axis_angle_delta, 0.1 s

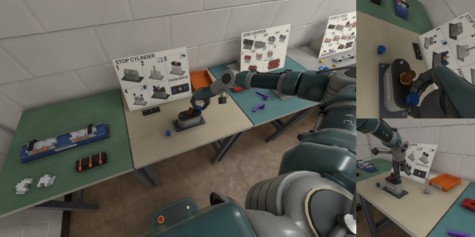R 510 -291 120, 0 -1 -100, 59 81 -1, 19, tips 16 30 124, 24 64 125, 6 64 125, -10 42 56, -22 42 50. Base. Head -20 55. Camera 119 -30 671, 54 -19 -82, -34 -94 0

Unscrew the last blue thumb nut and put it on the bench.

position: 0.1 0.0 0.0; rotation: 0.03 0.01 1.00 22.1; gripper: 0.4; thumb: -0.1 1.7 -0.5; index: -0.1 -0.7 -0.2; middle: 0.0 -0.6 -0.2; ring: 0.0 0.0 0.0; little: 0.1 -0.1 0.0
base: 0.0 0.0 0.0
